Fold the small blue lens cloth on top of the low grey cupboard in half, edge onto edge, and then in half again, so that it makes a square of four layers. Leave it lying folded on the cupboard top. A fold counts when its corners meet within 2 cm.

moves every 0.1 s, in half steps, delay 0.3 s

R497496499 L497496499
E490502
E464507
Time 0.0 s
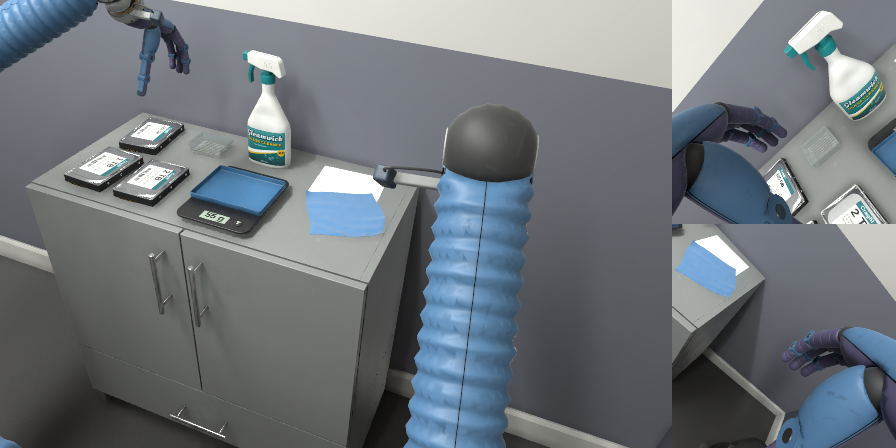C537 R544615381500600500535500594116t515473639i523611642m506611642r489611637e516649276 L417613510500600500465500406116t515527639i523389642m506389642r489389637e299619480

E431514
E403520
E390523
E396522
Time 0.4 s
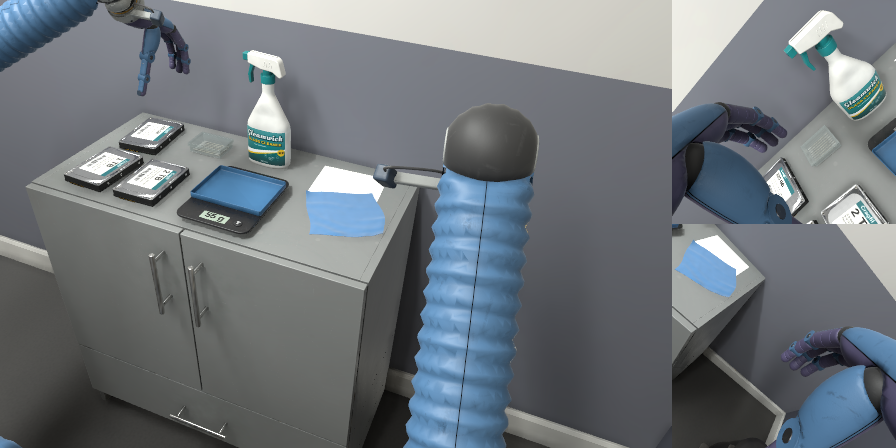C537 R544615381500600500535501594116t515473639i523611642m506611642r489611637e516648276 L417613510500600500465500407116t515527639i523389642m506389642r489389637e299619480

E421517
hold
hold
hold
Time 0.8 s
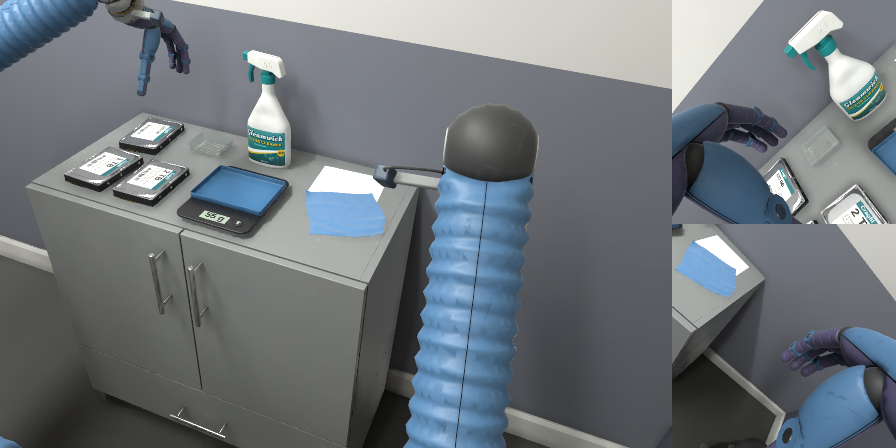C537 R544615381500600500535501594116t515473639i523611642m506611642r489611637e516648276 L417613510500600500465500407116t515527639i523389642m506389642r489389637e299619480

hold
hold
hold
hold
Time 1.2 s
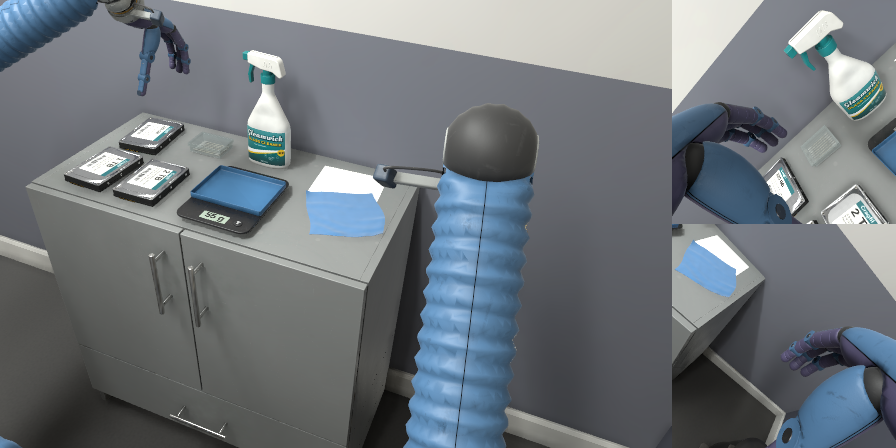C537 R544615381500600500535501594116t515473639i523611642m506611642r489611637e516648276 L417613510500600500465500407116t515527639i523389642m506389642r489389637e299619480

hold
Li498500500m499514500r500506501
Li495500500m498550487r499534498
Li493500500m500567461r500571469
L496496498m502553446r502567441
Li497500500m502523462r501536442
Lm501505484
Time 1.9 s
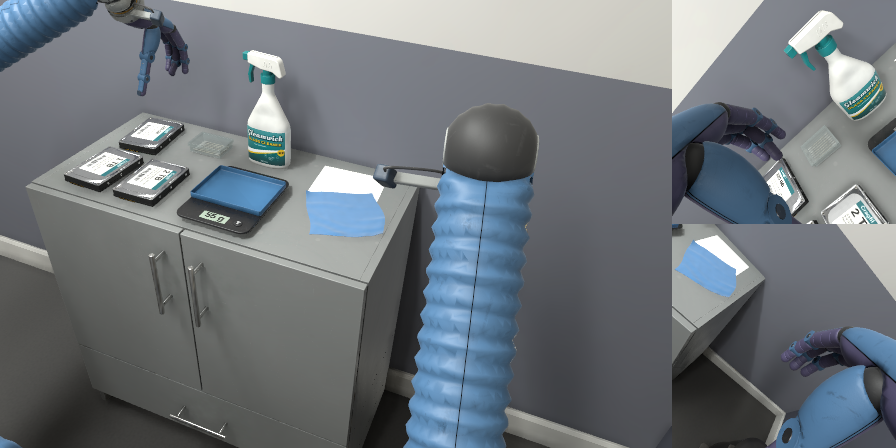C537 R544615381500600500535501594116t515473639i523611642m506611642r489611637e516648276 L417613510500600500465500407096t515527639i518389642m504443625r490433630e299619480

Lm500501492r501500489
Lm500500494
hold
Ri498500500m499484499r500494501
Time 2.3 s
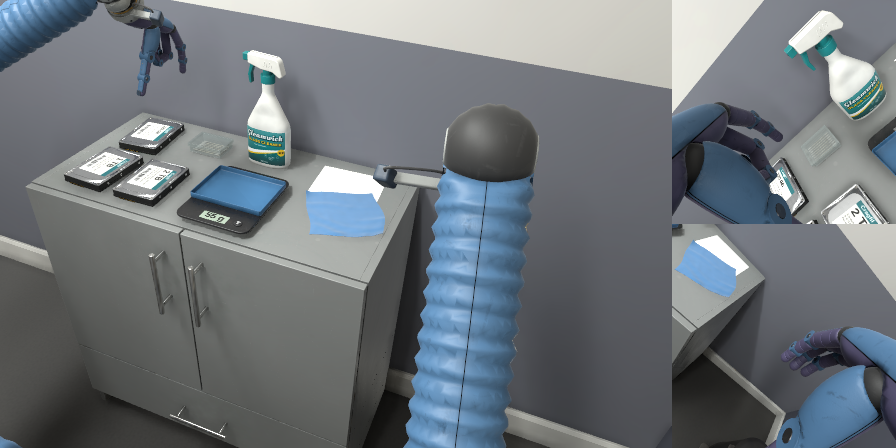C537 R544615381500600500535501593116t515473639i523611642m506611642r489611637e516649276 L417613510500600500464500407085t515527639i515389642m506465585r491469572e299619480

Ri495500500m498455489r499466497 Lm500500499
Ri493500500m500432458r500429469
Rm502446443r502433441
Ri497500500m502476462r501465444
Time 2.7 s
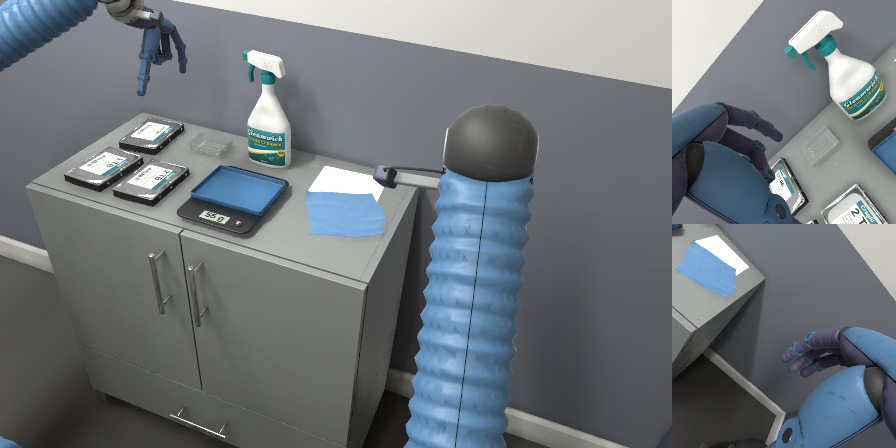C537 R544615381500600500535501593111t515473639i520611642m505588639r489598638e516649276 L417613510500600500464500407085t515527639i515389642m506465581r491469571e299619480

Rm501496487r501492473
Rm500499493r501500489
hold
R496496512502498501500t500503501i500497500 L510498489501498498500t500497501i500503500
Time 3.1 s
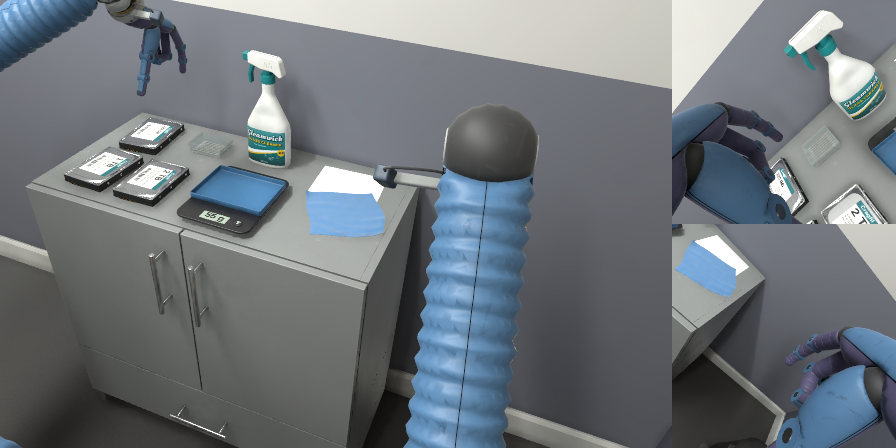C537 R544615381500600500535501593085t515473639i515611642m506535587r491531576e516649276 L417613510500600500464500407085t515527639i515389642m506465580r491469571e299619480

R493498544503494504500t500506502i500494500 L541502470503494495500t500494502i500506500
R490500570506490506500t500509502i500491500 L569506451502492492500t500491502i500509500e548480491
R492502579508488506500t500510502i500490500 L580510443503490490500t500490502i500510500e542442493
R491502577508490506500t500509503i500490500 L575508444505490491500t500491503i500510500e533426493
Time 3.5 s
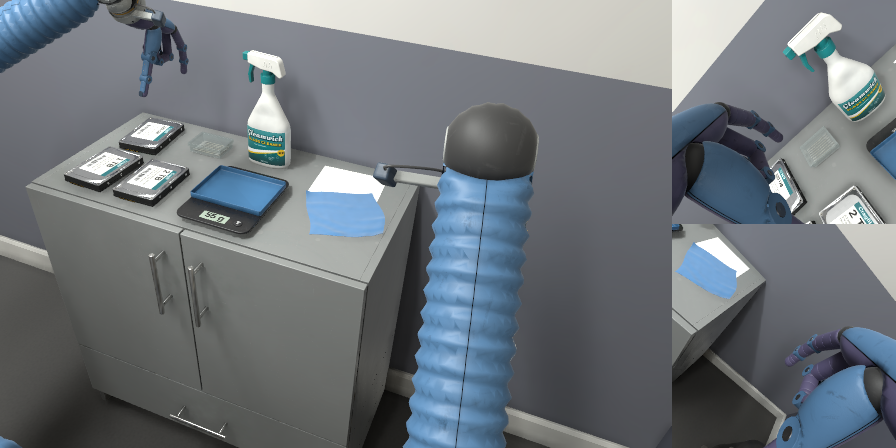C537 R543615385498600500533500594080t515476640i515607642m506534580r491532571e517646277 L421614508502600501466501406080t515524640i515393642m506465580r491469571e303620480

R490500567506492506500t500509502i500490500 L561506453505492491500t500491502i500510500e541448490
R488502557506492506500t500511500i500490500e511444501 L550506461502494492500t500489500i500510500e545484488
R493504553506492506500t500511499i500490500e509454505 L548508464501496494500t500489498i500510500e549504485
R493506551507494504500t500503498i500490500e508498532 L550508465501494494500t500497498i500510500e554506483
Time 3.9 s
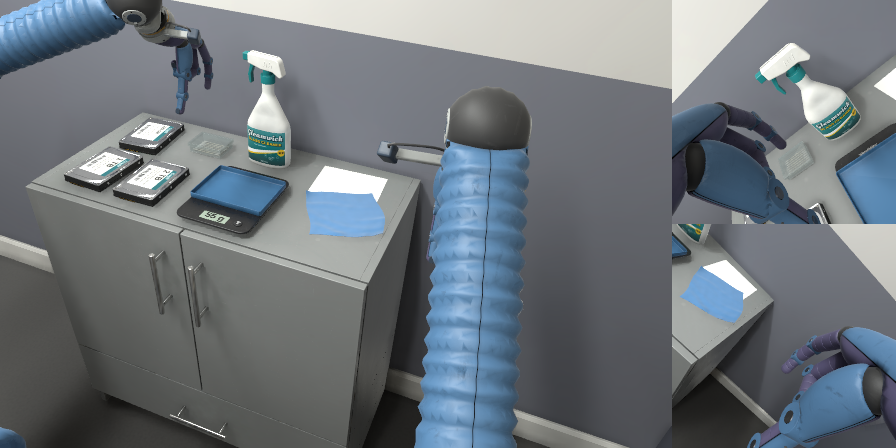C537 R541617402493600503526499596060t515489644i515594642m506534580r491532571e520633278 L438616497507600504473506404061t515511644i515406642m506465580r491469571e310607478

R493508553507494504500t500502500i500495500e507546560 L552512462501494494500t500499500i500505500
R491512556506492506500t500505498i500495500e505560575 L552514462504494493500t500498497i500505500
R490512565506492506500t500507499i500496500 L562512456505492491500t500493499i500504500
R486518574506490506500t500506500 L574520446503490490500t500493501
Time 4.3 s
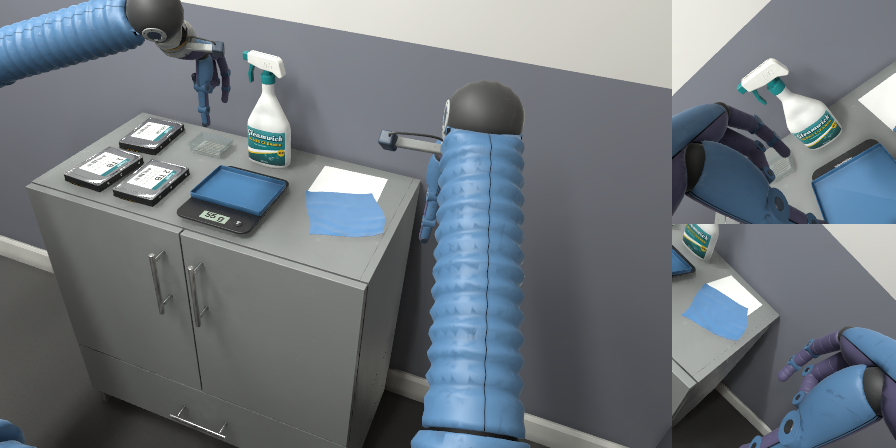C537 R539619413489599506521496598048t515494644i515582642m506534580r491532571e522630284 L450620489511599505477507403049t515506644i515418642m506465580r491469571e320607475

R486526578506488506500 L580526443503490490500e580500463
R486532578508488506500i500497500r500500499 L580528443505492491500t500499501i500502500e569462464
R484534573508488506500t499501500i500501500 L576528445505492491500t500495501i501507499m500500499r500500498e563436463
R484540569507490508500t499501500i500501500 L573536448506490489500t500499500i500499500m500501500r500500499e563430458
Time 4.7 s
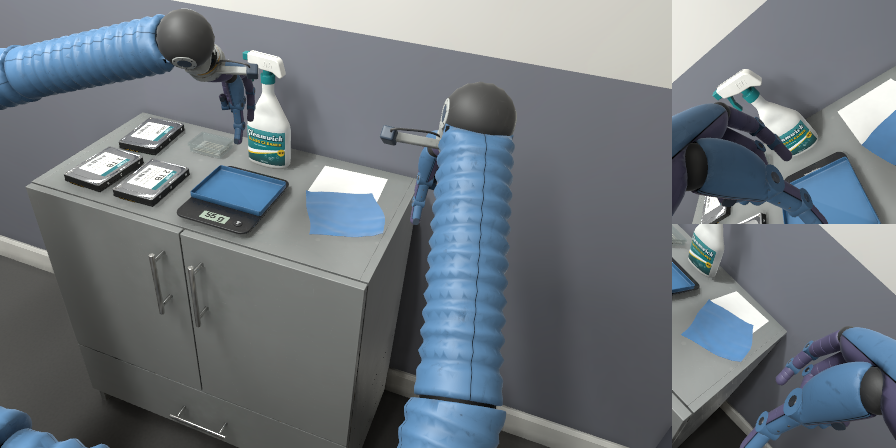C537 R537624429484598509514493599038t515503643i515578642m506534580r491532571e522641302 L466625479517598508485511402039t515498643i515422642m506465580r491469571e334609470

R484544564507490508500i500501500 L568540452504490488500t500498500i500501500e566452456
R485546558508488506500 L564540457503490490500i499496500r500500501e567488454
R486550552506488506500 L558544458503490490500e568526457
R487548545506490506500 L555546461504490488500i500498500e565536458
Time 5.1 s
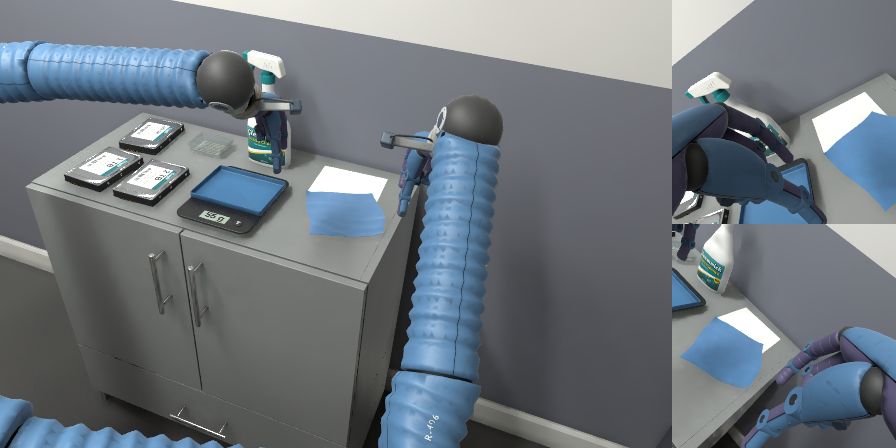C537 R534633445477596512506489599037t515504643i515578642m506534580r491532570e519650316 L483633469523597513492515401036t515496644i515424642m506466580r491469570e347595462

R486554540507490508500 L547556466503490490500e559552461
R488548532507488508500 L542550472505490491500e552556462
R489548526508488506500 L534552475505490491500
R489542521508490506500 L526550480504490488500
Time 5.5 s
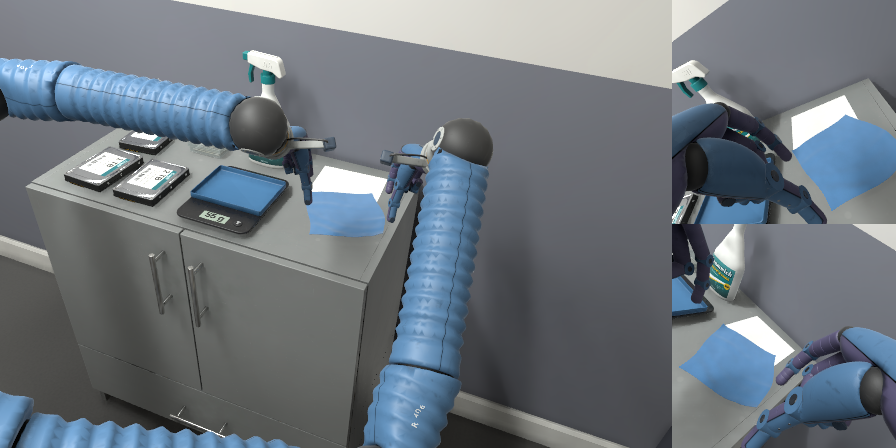C537 R531645455470594514498485599037t515504643i515578642m506534580r491532570e516658324 L496644461528594517501517402037t515496644i515422642m506466580r491469570e359600454

R492530511504494505500 L513534489
L503512495
hold
hold
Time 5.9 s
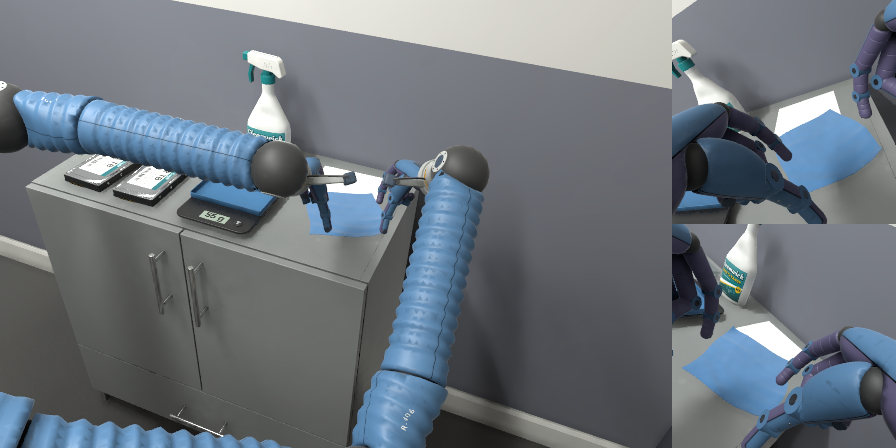C537 R529655460464592516492480598037t515504643i515578642m506534580r491532570e513664327 L503655458532592521508519402037t515496644i515422642m506466580r491469570e365609450

hold
hold
hold
R496492500 L496492500
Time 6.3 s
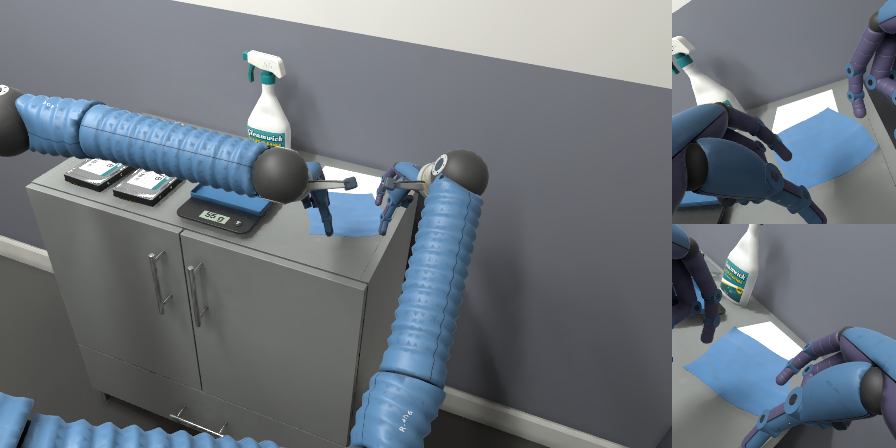C537 R529655460464592516492480598037t515504643i515578642m506534580r491532570e513664327 L503655458533592521508520402037t515496644i515422642m506466580r491469570e365609450

hold
hold
hold
Re493510512
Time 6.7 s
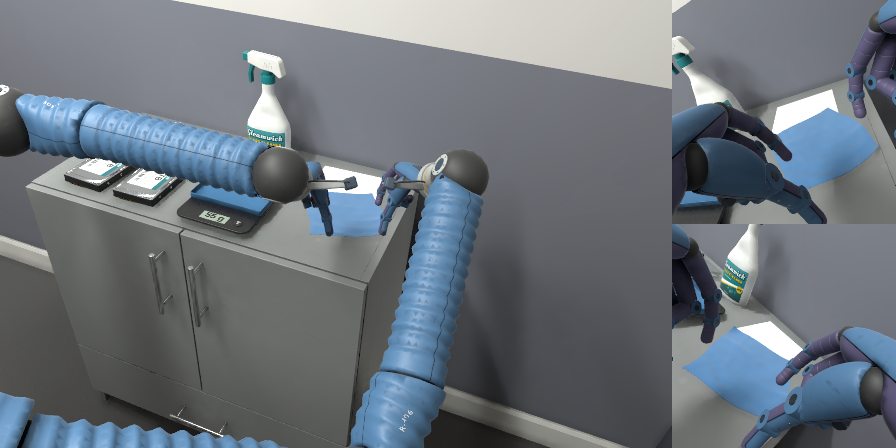C537 R529655460464592516492480598037t515504643i515578642m506534580r491532570e513664327 L503655458533592521508520402037t515496644i515422642m506466580r491469570e365609450

Re482530529
Re470544543
Re464550551
Re464546551
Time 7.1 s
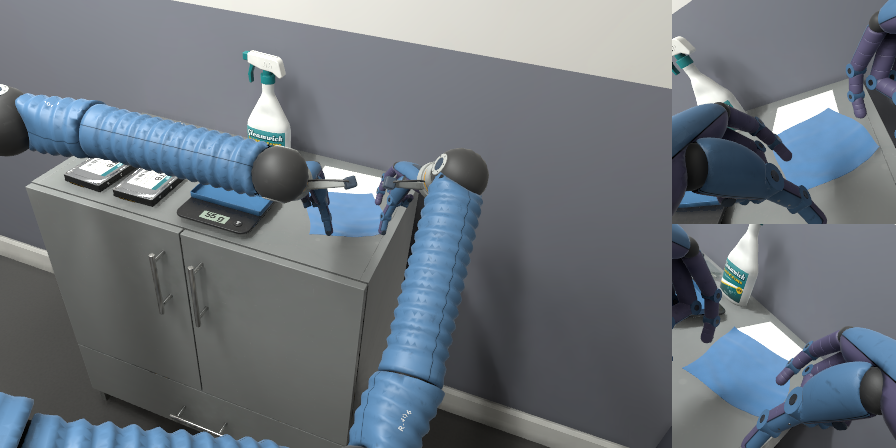C537 R529655460464592516492480598037t515504643i515578642m506534580r491532570e511666329 L503655458533592521508520402037t515496644i515422642m506466580r491469570e365609450

Re464542556 L496496498
Re462538559
Re459534560
Re459530560
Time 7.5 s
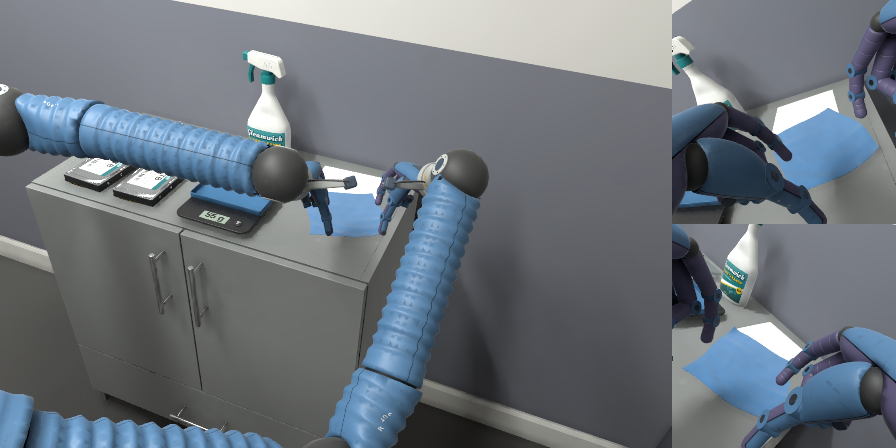C537 R529655460464592516492480598037t515504643i515578642m506534580r491532570e504676339 L503655458533592521508520402037t515496644i515422642m506466580r491469570e365609450

Re459526560
Re472516544
hold
hold
